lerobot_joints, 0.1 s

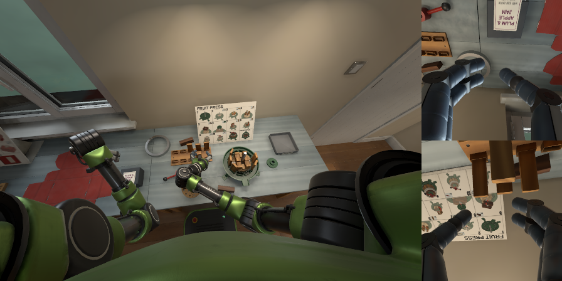R joints -56 1 90 -64 -105 -18, 480 14 174, 82 -8 -56, 9 100 -1, 53, tips 0 -36 146, 12 34 147, -12 34 147. L joints 29 4 130 -28 -102 -131, 425 446 318, 19 -4 -98, 5 100 -3, 19, tips 0 19 145, 12 -18 147, -12 -18 147. Torso joints 740. Base. Head -6 59. Camera 100 -5 950, 51 -5 -86, -10 -99 0
{"right_j1.pos": -55.6, "right_j2.pos": 1.4, "right_j3.pos": 90.3, "right_j4.pos": -64.4, "right_j5.pos": -105.3, "right_j6.pos": -18.4, "right_grip.pos": 42, "right_thumb_x.pos": 0.0, "right_thumb_y.pos": -35.7, "right_thumb_z.pos": 145.6, "right_index_x.pos": 11.5, "right_index_y.pos": 34.2, "right_index_z.pos": 146.7, "right_middle_x.pos": -11.5, "right_middle_y.pos": 34.0, "right_middle_z.pos": 146.8, "left_j1.pos": 28.5, "left_j2.pos": 4.1, "left_j3.pos": 129.6, "left_j4.pos": -27.7, "left_j5.pos": -102.0, "left_j6.pos": -130.7, "left_grip.pos": 15, "left_thumb_x.pos": 0.0, "left_thumb_y.pos": 18.9, "left_thumb_z.pos": 145.3, "left_index_x.pos": 11.5, "left_index_y.pos": -17.6, "left_index_z.pos": 147.0, "left_middle_x.pos": -11.5, "left_middle_y.pos": -17.7, "left_middle_z.pos": 146.6, "t1.pos": 739.9, "forward.pos": 0.0, "left.pos": 0.0, "turn_left.pos": 0.0, "pan.pos": -5.8, "tilt.pos": 58.9}

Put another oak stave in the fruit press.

{"right_j1.pos": -57.8, "right_j2.pos": 5.4, "right_j3.pos": 75.4, "right_j4.pos": -62.6, "right_j5.pos": -101.0, "right_j6.pos": -7.4, "right_grip.pos": 42, "right_thumb_x.pos": 0.0, "right_thumb_y.pos": -35.8, "right_thumb_z.pos": 145.6, "right_index_x.pos": 11.5, "right_index_y.pos": 34.3, "right_index_z.pos": 146.7, "right_middle_x.pos": -11.5, "right_middle_y.pos": 33.9, "right_middle_z.pos": 146.8, "left_j1.pos": 37.5, "left_j2.pos": 9.8, "left_j3.pos": 123.5, "left_j4.pos": -26.3, "left_j5.pos": -99.3, "left_j6.pos": -134.2, "left_grip.pos": 16, "left_thumb_x.pos": 0.0, "left_thumb_y.pos": 19.0, "left_thumb_z.pos": 145.2, "left_index_x.pos": 11.5, "left_index_y.pos": -17.7, "left_index_z.pos": 146.9, "left_middle_x.pos": -11.5, "left_middle_y.pos": -17.1, "left_middle_z.pos": 146.5, "t1.pos": 739.9, "forward.pos": 0.0, "left.pos": 0.1, "turn_left.pos": 0.0, "pan.pos": -5.8, "tilt.pos": 59.0}
